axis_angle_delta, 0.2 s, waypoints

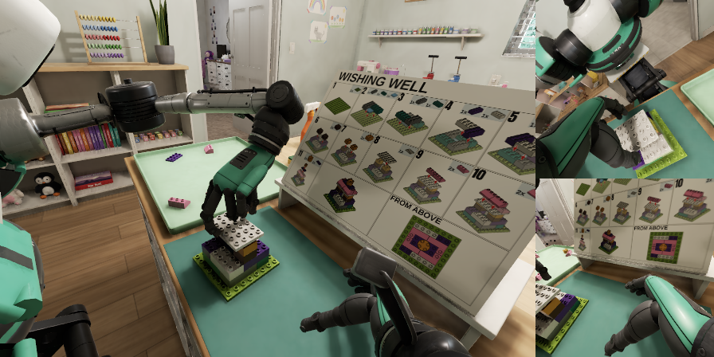R 463 -292 64, 0 70 -72, 100 0 0, 96, tips 15 -12 123, 21 106 124, 4 106 125, -13 107 122, -28 104 102. L 433 -91 115, -1 -1 -100, 100 -3 0, 70, tips 15 -4 125, 24 -89 126, 6 -90 126, -10 -40 64, -22 -40 58. Camera 222 -382 393, 63 62 -48, 72 -70 4

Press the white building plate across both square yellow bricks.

right position: 0.0 0.0 0.0
left position: 0.0 -0.1 0.3; rotation: 0.80 -0.60 -0.01 0.6; gripper: 7.0; thumb: 0.0 0.0 0.0; index: 0.0 0.0 0.0; middle: 0.0 0.0 0.0; ring: 0.0 0.0 0.1; little: 0.0 0.0 0.1
